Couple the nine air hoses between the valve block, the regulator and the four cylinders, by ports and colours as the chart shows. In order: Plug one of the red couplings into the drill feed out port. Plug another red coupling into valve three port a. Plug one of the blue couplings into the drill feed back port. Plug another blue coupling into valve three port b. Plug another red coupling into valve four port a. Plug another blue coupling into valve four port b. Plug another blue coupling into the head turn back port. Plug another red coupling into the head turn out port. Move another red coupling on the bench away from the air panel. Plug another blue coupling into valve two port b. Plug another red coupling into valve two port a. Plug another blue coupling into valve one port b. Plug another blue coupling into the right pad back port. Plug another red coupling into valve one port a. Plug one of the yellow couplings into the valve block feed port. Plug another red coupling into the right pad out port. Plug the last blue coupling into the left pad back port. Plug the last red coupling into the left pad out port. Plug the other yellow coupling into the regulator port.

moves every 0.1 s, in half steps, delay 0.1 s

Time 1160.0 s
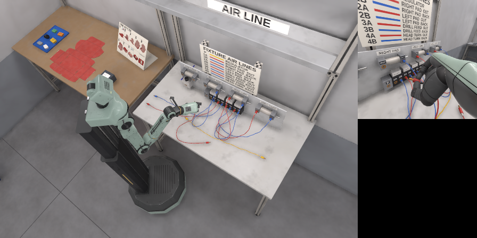C559 R462928527528579555596476485000t523541628i525566631m508554575r487551568e357936454

R511542541494528489500
R511546543494528489500
R511550543492532487500
R513552542492532487500
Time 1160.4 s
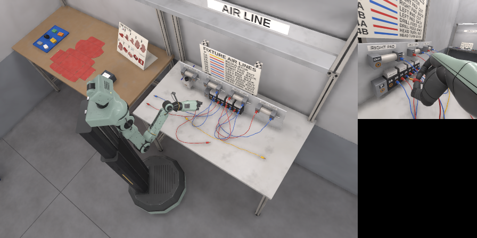C559 R466939535546578542588467465000t523541628i525566631m508554575r487551568e360936457

R518552544492532487500
R521556537492528489500
R524558530495520493500
R528560524495514497500
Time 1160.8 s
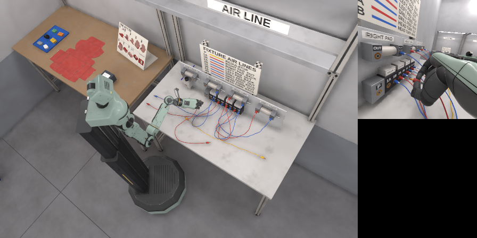C559 R471951543560576526576458450000t523541628i525566631m508554575r487551568e366935468

R530562519496512499500
R532560521495512497500
R535554524495514497500
R534542531498512498500
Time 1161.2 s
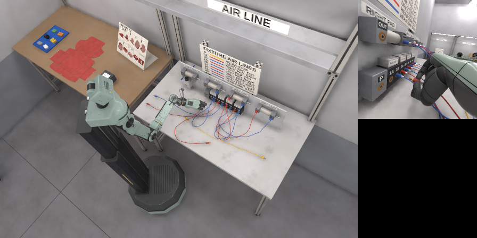C559 R479964548564575517569454444000t523541628i525566630m508554575r487551568e373932479

R532524535498508498500
R528510536
R521502529
R516500520500500502500
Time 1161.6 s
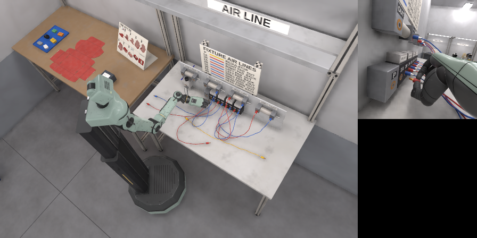C559 R485968555565574514566453442000t523541628i525566630m508554575r487551568e380927490

Ri502490494
Rt500507497i501493496r500501499
Rt500505498i501495497
hold
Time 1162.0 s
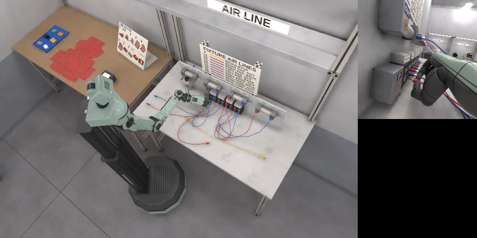C559 R486968556565575514567453442000t523541628i525566631m508554575r487552567e381926491

hold
R500500502i501494497
R503500506496498503500t500506497
R505498507493496505500
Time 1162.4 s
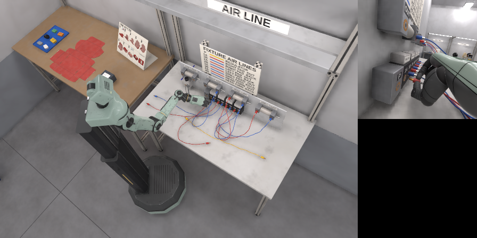C559 R486968557564575514567453443000t523541629i525567631m508554575r487552567e381926492

R507498507493496505500
R507498507495498505500t501506497
R505498507496498503500
R505498507
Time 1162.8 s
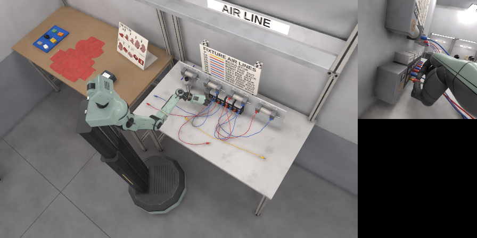C559 R488968558561578512570453446000t523541628i525567631m508554575r487552567e383924493

R503500504
R502500502
hold
R500500502
R500500502
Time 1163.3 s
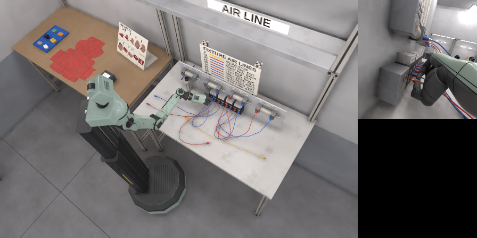C559 R488968559561578512570453447000t523541628i525567631m508554575r487552567e383924494

R502500502
R502500502
hold
R501500504
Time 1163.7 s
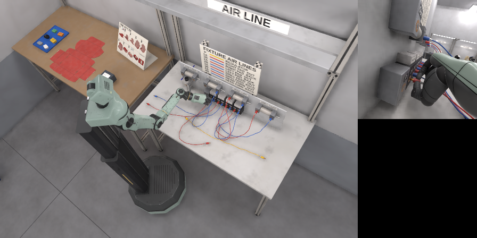C559 R489968559561578512570453447000t523541628i525567631m508554575r487552567e384923494

hold
R503498504t500507497i501493496r500499501
R503498504t501508496i502491495
Rt501510496i502490495
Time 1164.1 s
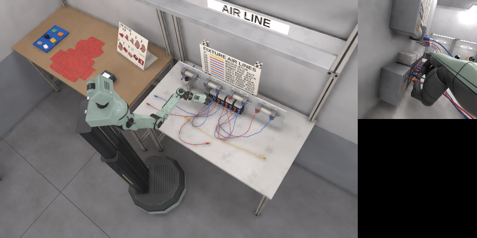C559 R489968559561578512570453447000t522541628i525567631m508554575r487552567e384923495

R501500504t501511495i502489494
R500500500t502513494i503487492
hold
Ri501486491
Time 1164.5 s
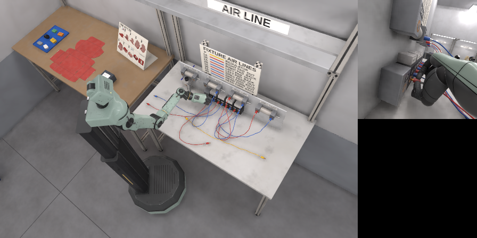C559 R489968559561578512570453446000t523542628i530567631m508554575r487551568e384923495

hold
R497502505
hold
Rt504514492i498485490
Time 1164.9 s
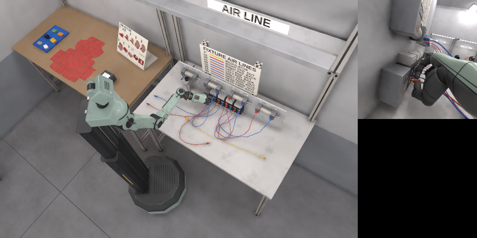C559 R489968559561578512570453446000t521542629i530567631m508554575r487551568e384923495

Rt505516491i499482488m500500501
Rt506522487i501478484
R500500502t505519490i502481488
Rt505515492i503485491m500500498r500501498
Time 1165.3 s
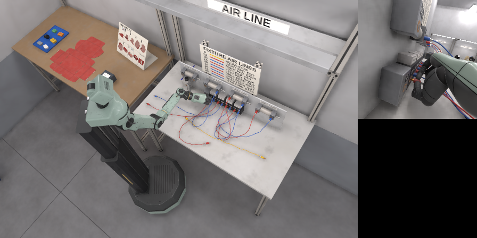C559 R489968560561578512570453447000t522542629i525567631m508554576r487551568e384923495

R501498504t504512494i502488493
R501498504t504511494m500500499r500501499
R503498504t504512494r500500501
R503496506t504514492i503486491m500500501
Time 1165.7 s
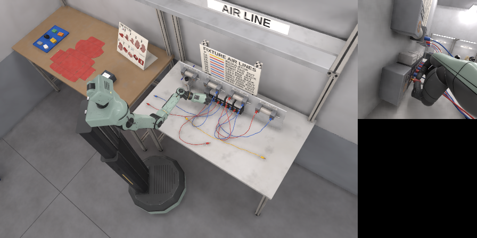C559 R489968560561578512570453447000t522541629i525567631m508554574r487552566e384923495

R503496508t504517491i503484490
R505496507t505519489i504482488
R504498510t505521488i504479486
R503498508t505523486i504478484
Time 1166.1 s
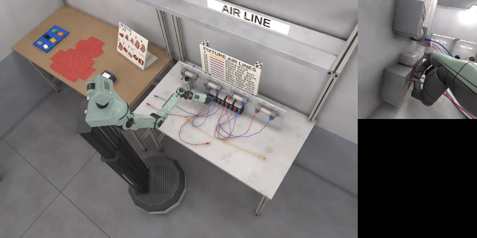C559 R489967561561578512570453447000t522542629i525567631m508554575r487552567e385922496

R505498507
R506500509
R506500511t506523486
R506500511
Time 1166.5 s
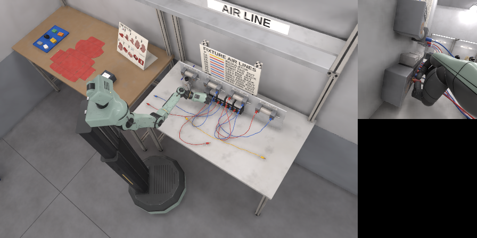C559 R490967561561578512570453446000t521542628i525567631m508554575r487552567e385922497

R508500513
R509500515
R509498515
R508498513
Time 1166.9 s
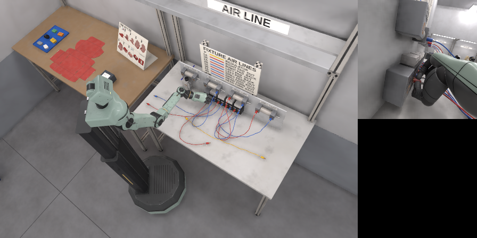C559 R490968562561578512570453446000t522542628i525567631m508554575r487552567e386921498

R508500513
R509500515
R509500517
R511500518t504523487
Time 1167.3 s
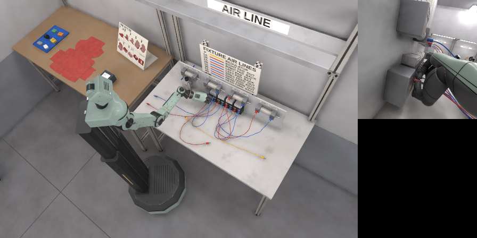C559 R490967562561578511570453446000t521542628i525567631m508554575r487552567e387920499

R512500520
hold
R512500520
hold
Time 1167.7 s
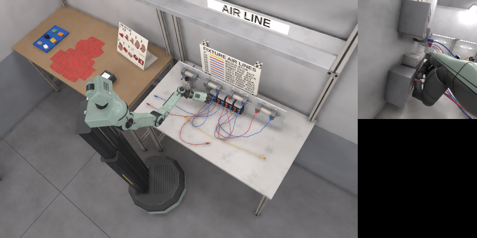C559 R490967563561578511570453446000t520542628i524568631m508554575r487552567e387920500

hold
R506500511
R501500504
R496500499
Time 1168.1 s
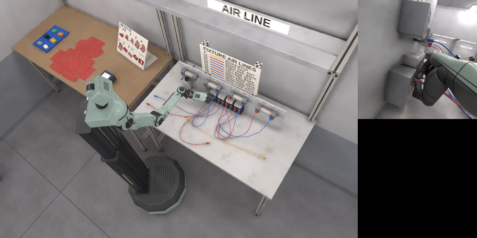C559 R490967563561578512570453446000t520542628i524568631m508554575r487552567e386921498

R493500493
R493500493
hold
hold
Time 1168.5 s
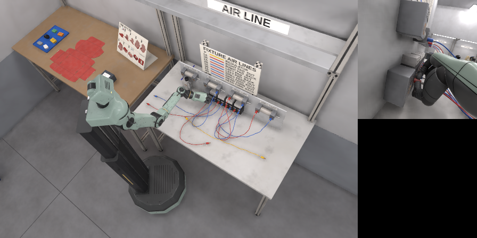C559 R490967563561578512570453447000t521543629i524567631m508554575r487552567e386921498

R496500499t502512494i503487493
R498500500t500499500i500499500
Ri499500500
Ri499501500
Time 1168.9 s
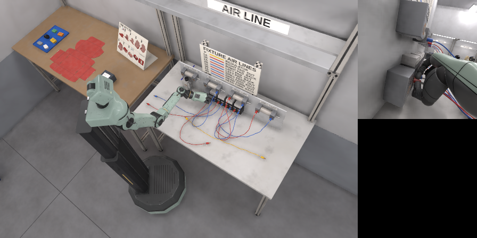C559 R490967562561578512570453446001t521541629i525568632m508554575r487552567e386921498

Rt500499500i499501500
Rt500498500i500501499
Rt500495500i499505499m500500501r500500501
Rt501492500i499510498m500499506r500498505
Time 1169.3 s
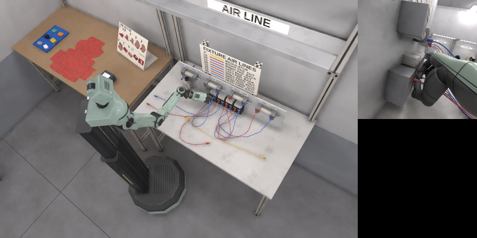C559 R490967563561578512570453447004t521539629i524571631m508554575r487552567e386921498

Rt501494500i499510499m500499507r500496508
Rt501498500i499505500m500500507r500497508
R500498500t501502500i500499500m499499509r500499508
R493490497t501503499i501496499r500500504
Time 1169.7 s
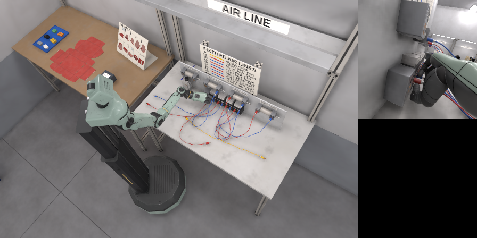C559 R490967563561578512570453447012t522535629i523579631m508553585r487549577e386921498

R485482496t500501500i500499500r500500503
R478472492501494504500t500502499i500498499m500500501r500500501
R475466482501488506500t501506498i501494498m500500497r500500498
R471466475501484508500t500499500i500499500m500500501r500500501
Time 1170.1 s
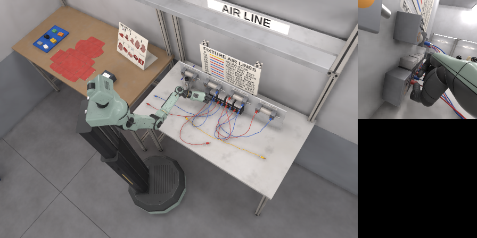C559 R485962561559580515574455450007t523538627i524575629m508552588r487549579e381926491

R471468471500480510500t500502499i500496499m500500499r500500499
R466470469500476510500t499497502i499503502m500500502r500500501
R458474469500474510500
R451476466500472512500
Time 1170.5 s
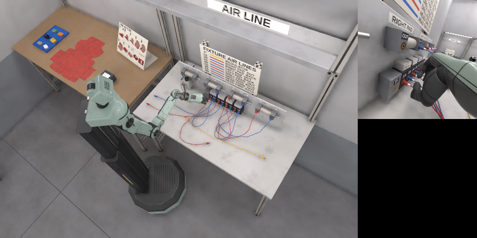C559 R477955554548584524585462464007t522537628i524576630m508552589r487549579e374932478

R450476466502472512500i500501500
R450478466502474512500t500499500
R450482466500474512500
R452488468500472514500
